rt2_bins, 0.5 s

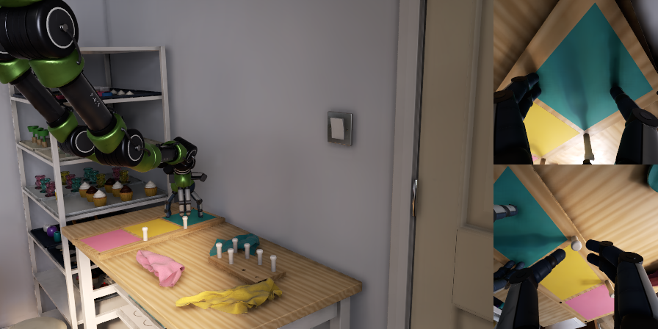R 604 149 868, 0 0 -100, -42 -91 0, 31, tips 0 -24 145, 12 23 146, -12 24 146. L 667 263 814, 0 1 -100, 71 -70 -1, 107, tips 0 62 146, 12 -62 147, -12 -61 147. Base. Camera -204 -1303 1383, 59 78 -21, 80 -60 -3

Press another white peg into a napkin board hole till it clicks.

0 129 128 123 128 128 128 182 128 128 128 128 128 128 128 128 128 128 128 128 128 128 128 37 128 128 128 128 128 128 128 128 128 128 128 128
